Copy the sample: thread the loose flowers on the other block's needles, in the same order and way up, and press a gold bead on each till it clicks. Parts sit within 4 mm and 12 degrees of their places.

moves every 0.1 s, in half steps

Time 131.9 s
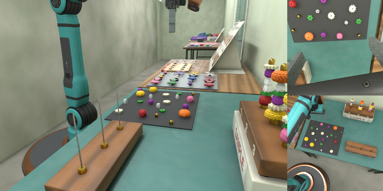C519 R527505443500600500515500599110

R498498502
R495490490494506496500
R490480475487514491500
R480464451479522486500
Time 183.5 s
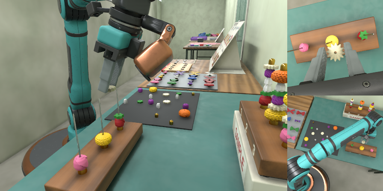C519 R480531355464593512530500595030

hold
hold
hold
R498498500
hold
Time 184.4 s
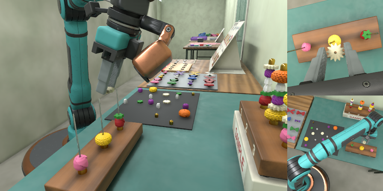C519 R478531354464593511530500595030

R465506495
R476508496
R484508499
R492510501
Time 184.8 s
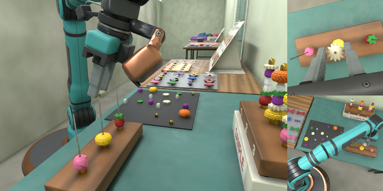C519 R474533353464593511530500595030

R496512502
R498524502
R498536502
R498558502
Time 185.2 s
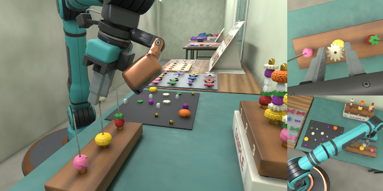C519 R474538353464593511530500595030

R498574502
R498584502
R500580502
R500566502
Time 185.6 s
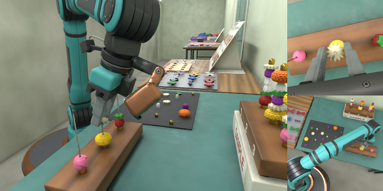C519 R474551353464593511530500595030

R500550502
R498530502
R498516502500500500513
R498504502
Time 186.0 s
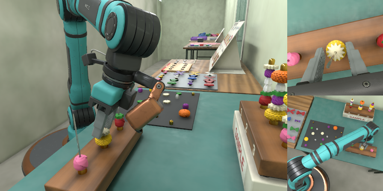C519 R474556353464593512530500595043

hold
hold
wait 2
R524490494
R550482494
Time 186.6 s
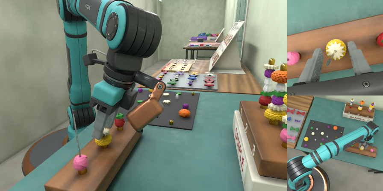C519 R476556352464593511530500595043

R576480518
R582484554
R572492597
R556498624500500498495
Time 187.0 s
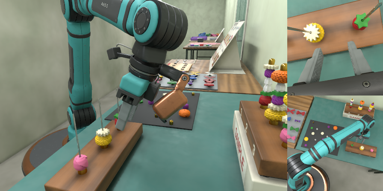C519 R488554361463592511530500595040

R541504641
R533506646
R531508648
R531508648
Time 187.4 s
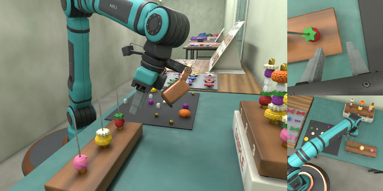C519 R494556383464593511530500595038

R531510648
R529510648
R521512649
R515512649
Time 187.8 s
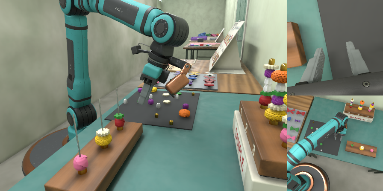C519 R498558407464593511530500595038

R503516650
R493516651
R483518646
R476520638
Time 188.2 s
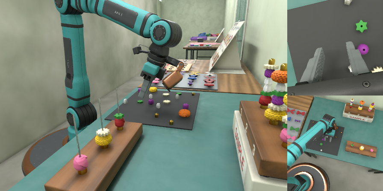C519 R498561430464593511530500595038

R475518614
R477514590
R484508557
R490504533
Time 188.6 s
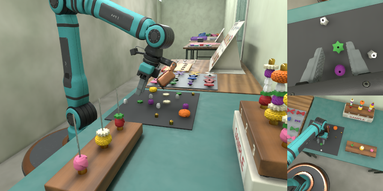C519 R494563444464593511530500595038

R495500512500502500500
hold
R498498502
hold
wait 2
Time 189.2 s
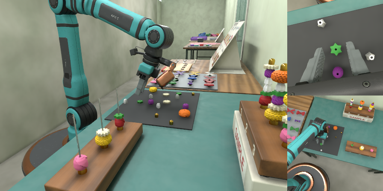C519 R494563445464593511531500595038

R498512500
R496524498
R496536498
R498538498
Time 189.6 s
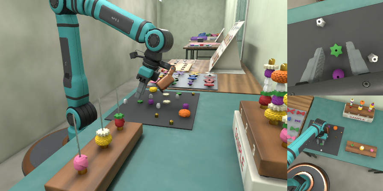C519 R494567445464593511531500595038

R498534500
R498526502500500500497
R498518502500500500509
R498510502500500498497
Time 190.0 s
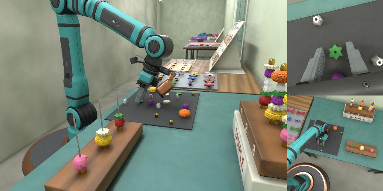C519 R494572444464593512531500595036

hold
R498500500500500498497
hold
R500498500500500500497
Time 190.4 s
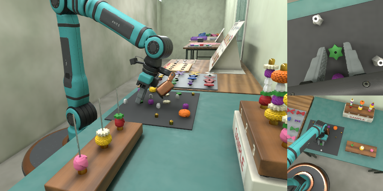C519 R494573444465593512531500595027

hold
R498498502500500500497
R498498502
hold
R498498502500500500496
R498498502500500500509
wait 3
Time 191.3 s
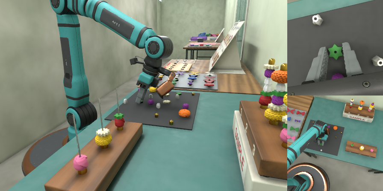C519 R494573444465593512531500595026

hold
R498470500500500500507
R498442496
R494410476
R488398451
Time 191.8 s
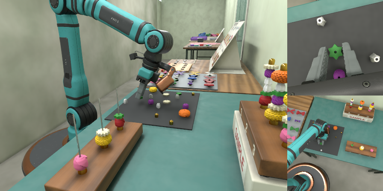C519 R494566444465593512531500595026

R482404417
R478420391
R475432376
R472438368
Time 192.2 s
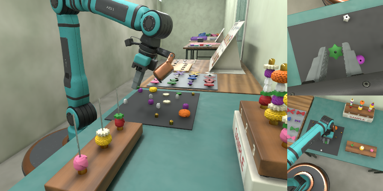C519 R491552429465593512531499595026

R470440366
R470440364
R472442364
R472442364
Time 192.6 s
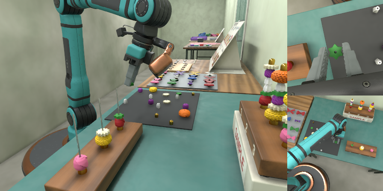C519 R487543407465593512531499595026

R472442366
R472446364
R469452362
R469460360
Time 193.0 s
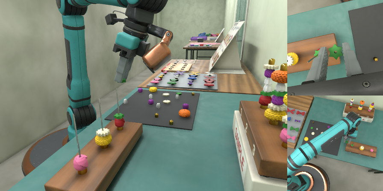C519 R483534385465593512531499595026

R469470358
R469480356
R469490354
R469496356
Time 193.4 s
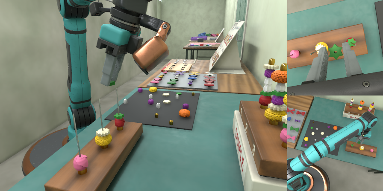C519 R478530362465593512531499595026

R469500358
R472500366
R475500386
R481500413
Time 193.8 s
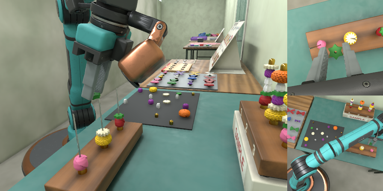C519 R474530340465593512531499595026

R486500447
R492498473
hold
hold
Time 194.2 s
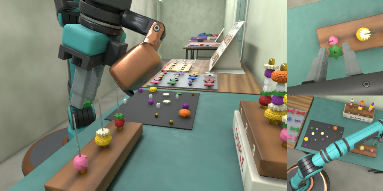C519 R473531333465593512531500595026

hold
hold
R488498499
R478500496
R469504494
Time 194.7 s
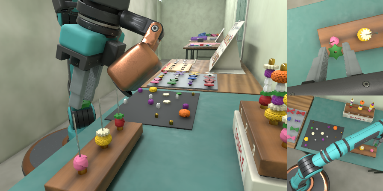C519 R471531332465593512531500595026

R469506494
R478508498
R486508499
R494510500
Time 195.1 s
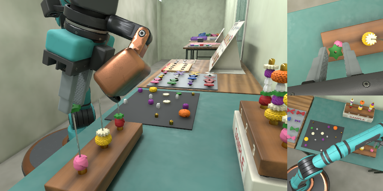C519 R468532331465593512531500595026

R496512502
R498524502
R498536502
R498558502
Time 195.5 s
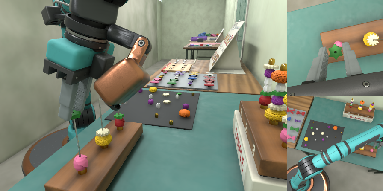C519 R467536331465593512531500595026

R498574502
R498582502
R500580502
R500566502
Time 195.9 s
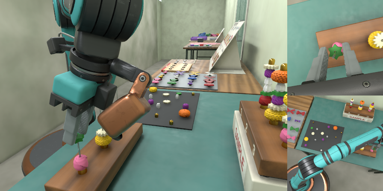C519 R467547331464593512531500595026

R500550502
R498532502
R498516502498500500514
R498506502498500500512
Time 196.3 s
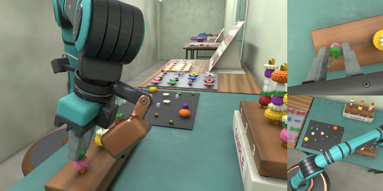C519 R467556331464593512531500595034

hold
hold
R498496502
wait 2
R524490496
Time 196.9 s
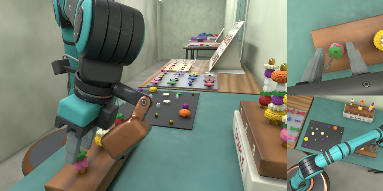C519 R467556331464593511531500595038

R550484494
R577482514
R590484545
R579490588
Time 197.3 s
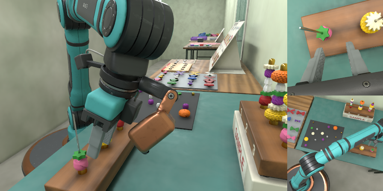C519 R479554334464593511531500595038

R565500617500500500491
R550508633
R545512639
R545512641
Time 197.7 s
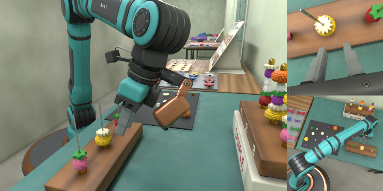C519 R488555354464593511531501595029

R545512641
R545510641
R543510641
R543512641
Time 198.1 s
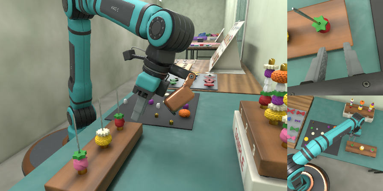C519 R495558377464593511530501595029

R543512641
R545512641
R545512641502500498500
R545512641
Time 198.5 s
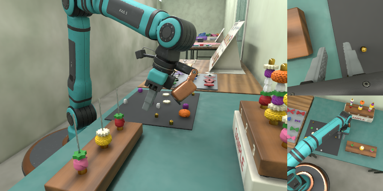C519 R502560399464593511530501595029

R545512641
R543512639
R540510631
R534508610
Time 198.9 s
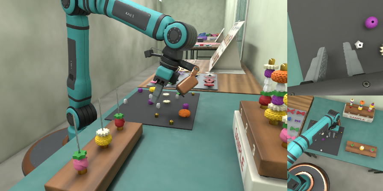C519 R509562420464593511530500595029

R527504586
R516502555
R508500531
hold
